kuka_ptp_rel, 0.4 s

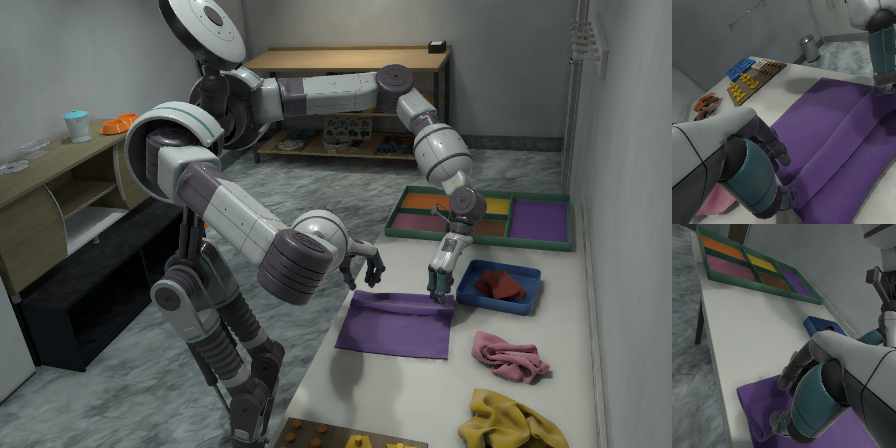R joints 91 42 -115 136 19 -63 79, 422 3 83, 0 0 -100, 80 61 0, 32, tips 21 32 153, 30 84 155, 6 84 155. L joints 107 23 -125 83 -37 42 95, 655 -26 77, 0 0 -100, 36 93 0, 31, tips 22 -32 153, 30 -84 155, 6 -84 155. Torso joints 530. Base. Camera 716 -1452 1024, -21 87 -45, 98 20 -7

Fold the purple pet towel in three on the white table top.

R: PTP_REL {A1 -3.75, A2 -2.78, A3 3.31, A4 1.07, A5 -1.16, A6 -13.86, A7 11.62}
R: GRIP(31.9)
L: PTP_REL {A1 -0.48, A2 -0.57, A3 1.14, A4 -1.44, A5 -0.18, A6 3.93, A7 -3.87}
L: GRIP(31.7)
